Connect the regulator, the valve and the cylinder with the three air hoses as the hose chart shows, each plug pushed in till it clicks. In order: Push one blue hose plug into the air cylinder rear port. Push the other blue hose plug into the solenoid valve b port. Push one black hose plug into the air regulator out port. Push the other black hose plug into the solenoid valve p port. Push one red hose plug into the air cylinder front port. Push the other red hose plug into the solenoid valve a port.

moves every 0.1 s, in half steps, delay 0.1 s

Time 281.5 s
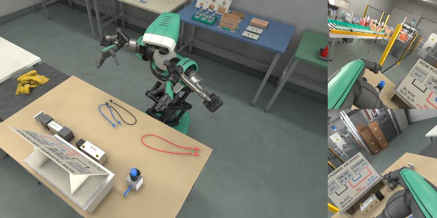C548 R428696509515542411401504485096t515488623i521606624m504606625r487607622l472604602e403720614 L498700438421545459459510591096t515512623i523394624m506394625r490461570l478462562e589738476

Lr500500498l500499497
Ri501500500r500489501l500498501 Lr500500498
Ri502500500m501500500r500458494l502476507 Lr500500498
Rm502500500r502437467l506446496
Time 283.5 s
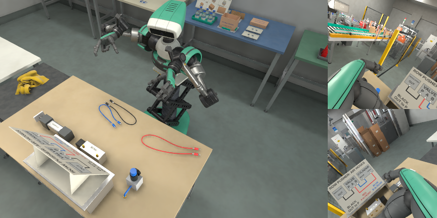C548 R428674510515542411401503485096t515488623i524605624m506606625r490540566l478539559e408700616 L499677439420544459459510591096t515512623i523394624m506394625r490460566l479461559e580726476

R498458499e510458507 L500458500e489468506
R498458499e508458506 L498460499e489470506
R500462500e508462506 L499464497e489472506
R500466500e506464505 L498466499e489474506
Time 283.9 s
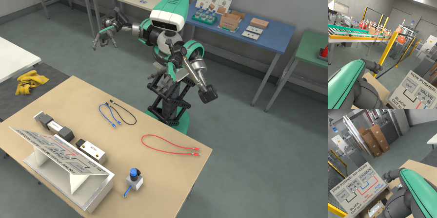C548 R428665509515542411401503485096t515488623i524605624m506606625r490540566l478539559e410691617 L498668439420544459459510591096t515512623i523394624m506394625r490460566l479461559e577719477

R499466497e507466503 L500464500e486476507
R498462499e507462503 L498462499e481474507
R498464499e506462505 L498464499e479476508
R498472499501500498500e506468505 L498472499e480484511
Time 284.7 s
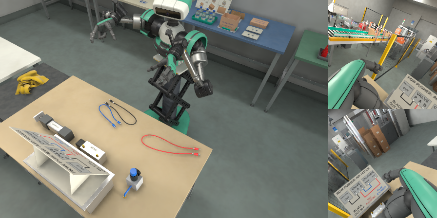C548 R428655509515542411401504485096t515488623i524605624m506606625r490540566l478539559e412680619 L498659438421545460459510591096t515512623i523394624m506394625r490460566l479461559e569714480

hold
hold
B501499501
B504496506
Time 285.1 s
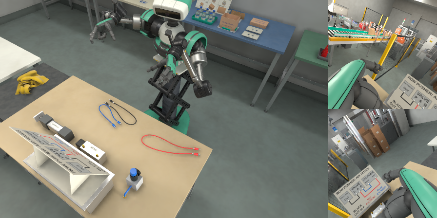C548 R428655509515542411401504485096t515488623i524605624m506606625r490540566l478539559e411680619 L498659438421545459459510591096t515512623i523394624m506394625r490460566l479461559e569714480

B510491515
B517485524
R490502498 B523479533
B529475542
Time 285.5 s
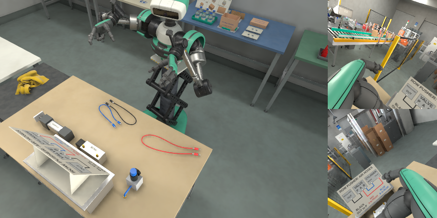C548 R425655502521542412402504478096t515488623i524605624m506606625r490540566l478539559e400680610 L500659436424545454453510588096t515512623i523394624m506394625r490460566l479461559e568714483

B534471548
B537468552
B539467555
B540467557
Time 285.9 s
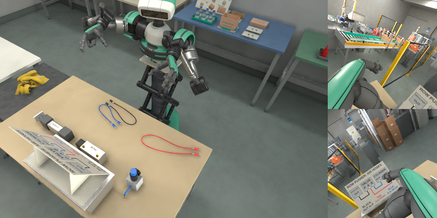C548 R419655485535542416407504463096t515488623i524605624m506606625r490540566l478539559e378680588 L503659432432545442440510579096t515512623i523394624m506394625r490460566l479461559e563714488

B539467556
B536469552
B533471547
B529475542
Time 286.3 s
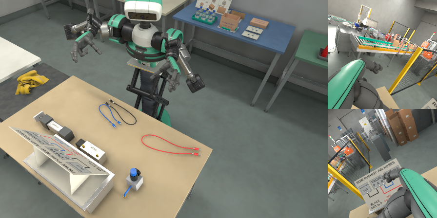C548 R416655466548542423414504449096t515488623i524605624m506606625r490540566l478539559e360680562 L508659427442545432428510569096t515512623i523394624m506394625r490460566l479461559e558714493

B524479534
B517485524
B510491515
hold
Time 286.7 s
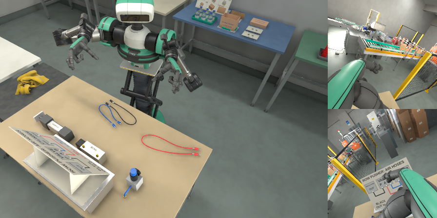C548 R415656456554542427419505442096t515488623i524605624m506606625r490540566l478539559e353680548 L510659425448545428423510563096t515512623i523394624m506394625r490460566l479461559e556714495

hold
hold
hold
hold
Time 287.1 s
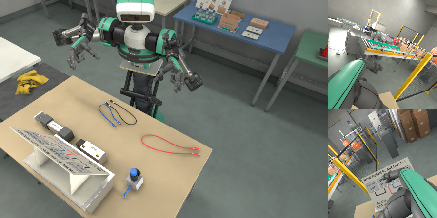C548 R417655457554542427419504442096t515488623i524605624m506606625r490540566l478539559e352680548 L512658426447545428422510562096t515512623i523394624m506394625r490460566l479461559e556714495

hold
hold
hold
hold
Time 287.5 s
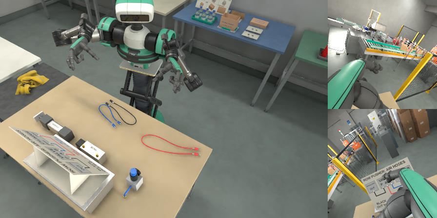C548 R416655457554542427419504442096t515488623i524605624m506606625r490540566l478539559e352680548 L511659426448545428423510562096t515512623i523394624m506394625r490460566l479461559e556714495

R502500501
R507504499501496494500
R521512498502492486500e500504500
R536518499505488478500e501504498
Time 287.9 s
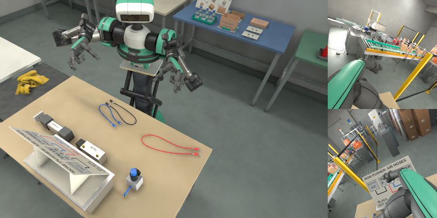C548 R419656457558540429421509440096t515488623i524605624m506606625r490540566l478539559e352681548 L511659426448545428423510563096t515512623i523394624m506394625r490460566l479461559e556714495

R548520502508484468500e502510496
R559524505510480458500e502514496
R570526510514476449500e501514498
R577528515521474439500e497520501
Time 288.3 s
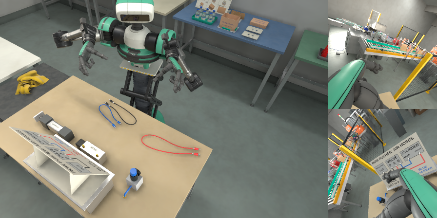C548 R433661458577525442437536431096t515488623i524605624m506606625r490540566l478539559e353683547 L511659426448545428423510562096t515512623i523394624m506394625r490460566l479461559e556714495

R581522521526474428500e501520498
R583516526532476418500e501524498
R578508531543476410500e501528498
R571498532551478402500e500528500
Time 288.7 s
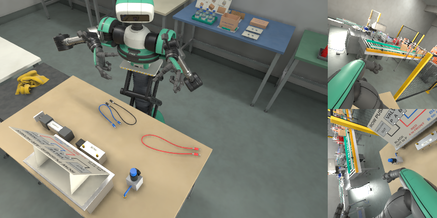C548 R451663465590486459485578439096t515488623i524605624m506606625r490540566l478539559e353688547 L511659426448545428423510563096t515512623i523394624m506394625r490460566l479461559e556714495

R557488530560480395500e499530502
R540480523570482389500e502532501
R521478512578484386500e501536503
R503480499584486382500e503538503
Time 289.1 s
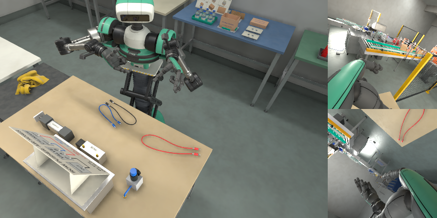C548 R459658469565443449560579488096t515488623i524605624m506606625r490540566l478539559e353695547 L511659426447545428423510563096t515512623i523394624m506394625r490460566l479461559e556714495

R482490481590490378500e502540505
R465506465594494378500
R451528454599496378500
R441552445599500378500e506546507
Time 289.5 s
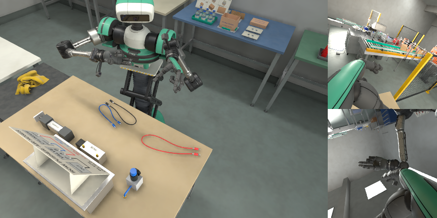C548 R450660461519458411597494523096t515488623i524605624m506606625r490540566l478539559e353702548 L511659426447545428423510563096t515512623i523394624m506394625r490460566l479461559e556714495

R436580443596506379500e507544508
R433608448595514381500e507540510
R435632460593520386500e506536511
R442652474590528393500e504532511
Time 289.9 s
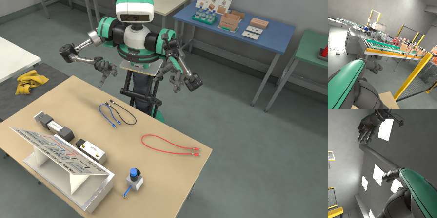C548 R436684449502524403553418480096t515488623i524605624m506606625r490540566l478539559e355711550 L511659426447545428423510563096t515512623i523394624m506394625r490460566l479461559e556714495

R448662494586534402500e507530510
R458666516583540412500e507530510
R465664535578544423500e507526510
R473656551573548436500e507524508
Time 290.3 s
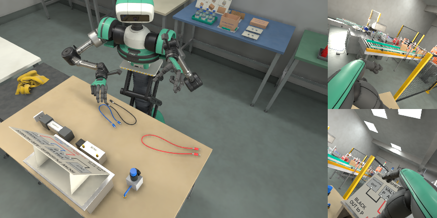C548 R427722452513574434485435425096t515488623i524605624m506606625r490540566l478539559e356717553 L511659426448545428423510563096t515512623i523394624m506394625r490460566l479461559e556714495

R478642564568548447500e507522508
R485624572561546457500e507520508
R488606576556542468500e506516505
R491588575549538478500e505514504
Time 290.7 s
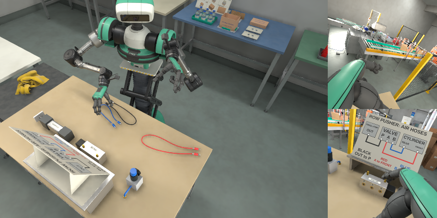C548 R423751468525591466444485419096t515488623i524605624m506606625r490540566l478539559e357722555 L511659426447545428423510563096t515512623i523394624m506394625r490460566l479461559e556714495

R493570569542532484500e505512504
R495554559534526489500e505510504
R497538547525520494500e504506502
R499526532519514497500
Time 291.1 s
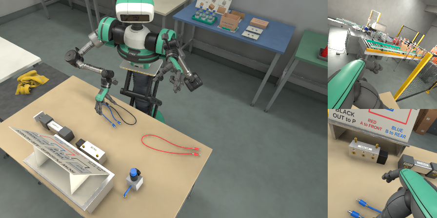C548 R422763481528595484428510431096t515488623i524605624m506606625r490540566l478539559e357724557 L511659426447545428423510563096t515512623i523394624m506394625r490460566l479461559e556714495

R499512517512506499500
R499504506
hold
hold
R500502500i500498501 L500502500i500503501
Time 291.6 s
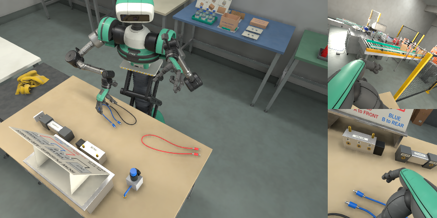C548 R422765484529595488426514434096t515488623i524605624m506606625r490540566l478539559e358724557 L511659426448545428423510563096t515512623i523394624m506394625r490460566l479461559e556714495

R498512495t500506501i500491501m500494500 L499520502506502496500t500497501i500504501m500502500
R494526489t500511501i500486501m500488500 L499542502511506494500t500486504i500509503m500507501r500500498l500500499
R491538485500502500500t500512501i500488500m500488500 L497568501518510490500t500496501i500505500m500505500r500500499l500501500
R490546484t500512500i500490500m500488500 L497590501524512486500t500495500i500507500m500506500
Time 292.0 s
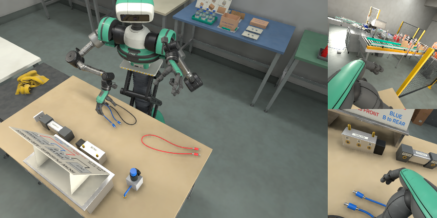C548 R421770482528595488426514434080t515498624i524591626m506595625r490540566l478539559e359726557 L511668426447553434426508566088t515504625i523403627m506399626r490460565l479461559e557717498

R491542487t500512500i500489500m500488500 L497602503527514484500t500494499i501508499m500509500r500500501l500500501
R493530492t500513500i500489500m500488500 L496608505529514484500t500490500i501510500m500511500e521526531
R495516496t500512500i500489500m500488500 L497608507529514484500t500490500i500510500m500511500
Rt500511500i500488500m500488500 L499608513529514484500t500490500i500510500m500512500
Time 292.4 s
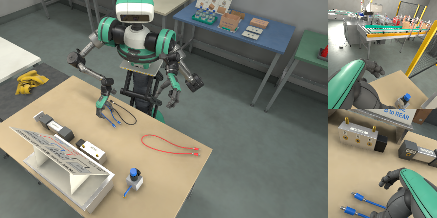C548 R419777479529595489426514435050t515514624i524578626m506580625r490540566l478539559e359728558 L510692428448571453434501575068t515495625i524414626m506411626r490460566l479461560e561724505

Rt500510500i500489500m500488500 L501606518531514485500t500490500i500509500m500512500
Rt500509500i500494500m500495500 L501604522533516486500t500491500i500505500m500511500
Rt500503500i500497500m500495500 L503602528532516488500t500491500i500506500m501506500
Rt500503500 L506598531529514489500t500491500i500506500m501506500
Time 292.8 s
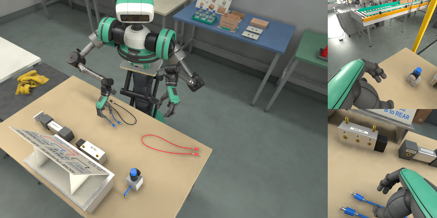C548 R419777479528595488426514435029t515524624i524568626m506570625r490540566l478539559e359728558 L510716433451584477442488581045t515483625i524423626m506425626r490460566l479461560e564729512

Rt500503499i500497499m500497499 L508596536529514489500t500497500i500507500m500505500
Rt501515497i499492498m500493498r500501498l501500498 L508594541531514490500t500496500i500506500m500506500
Rt500502500i500499500m500499500r500501500l501500500 L508590541530514492500t500496499i500504499m500503499e515508531
Rt501508498i500497499m500496499r500500499l500500499 L507582538526514492500t501484496i499508498m500507497r500500498l500500498
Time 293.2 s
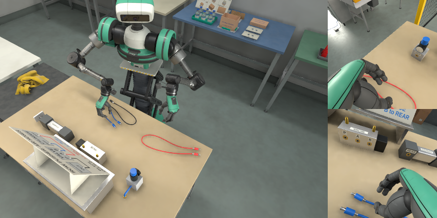C548 R419777479528595488426514435015t516533623i523562625m506564624r490541565l479539558e359728558 L512737443456590502450474582031t515477625i524431626m506431625r490460566l479461560e566733519

Rt499494501i501504501m500503501r500500501l500500501 L507564529521510492500t500498500i500502500m500502500r500500499l501500500
L504544521516506494500t500495499i500503500m500503500l501500500
Ri500504501 L501524512508504497500t501485496i499509498m499508498r500499498l500499498
Lt500502501i500499501m500499501r500500501l500500501
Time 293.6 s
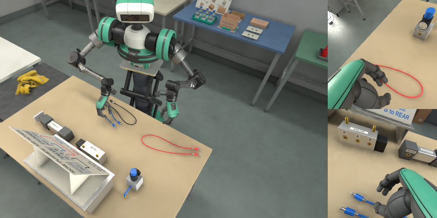C548 R419777479528595488426514435023t515528624i524566625m506566625r490541566l479539559e359728558 L513748448460590515454466582014t516466622i523438624m506437624r490460565l479461559e568734523

Li500495501m500496501l500500501
Li501494501
R503502499
R510514493499502506500
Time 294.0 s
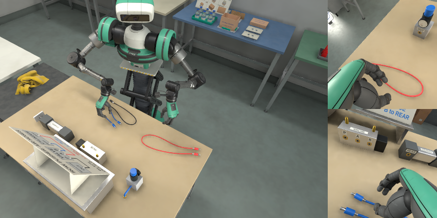C548 R419778479528595488426514435024t515527624i524567626m506567625r490541566l479539559e360728558 L513748448460590515454466582024t515472624i524434625m506433625r490460566l479461560e568734523

R520528485501502513500e529512465
R530538476502504521500
R535544472501506522500
R530546476501504518500
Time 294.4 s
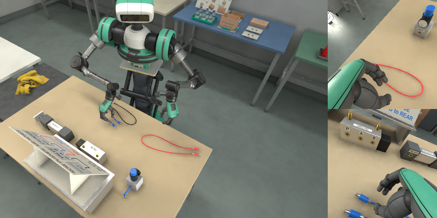C548 R424786475515598488422505437025t515527624i524567626m506567625r490541566l479539559e369732549 L513748448460590515454466582025t515473625i524434625m506433625r490460566l479461560e568734523

R520544485501504513500
R510536493499502508500
R503528499
R499522502500500500500
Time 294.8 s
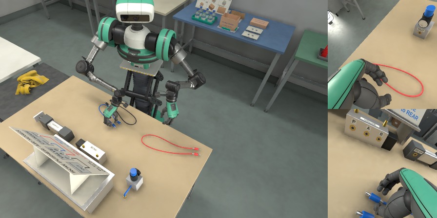C548 R427794472509599488421499438025t515527624i524567626m506567625r490541566l479539559e376735546 L513748448460590515454466582025t515473625i524434625m506433625r490460566l479461560e568734523

R500516500t500502500i500497500m500497500
R500508500t500504500i500494500m500495500
hold
Rt500504501i500494500m500497501
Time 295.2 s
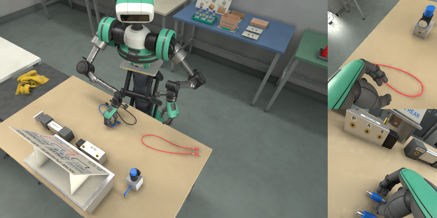C548 R427796472508599488421499438017t515530624i524562626m506563624r490541566l479539559e376736546 L513748448460590515454466582025t515473625i524434625m506433625r490460566l479461560e568734523

Ri500494500m500497501
Rt500504500i500494500m500497501
Rt500500499i500499499m500496500
Rm500496500
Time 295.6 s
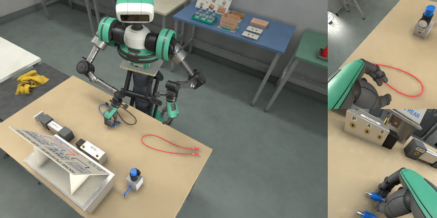C548 R427795472508599488421499438012t515532625i524558626m506559625r490541566l479539559e376736546 L513748448460590515454466582025t515473625i524434625m506433625r490460566l479461560e568734523

Rm500496501
Rm500497501
Rt501505499i499498499m500501500
Rt502514496i499494498m500498498r500500498l500500498
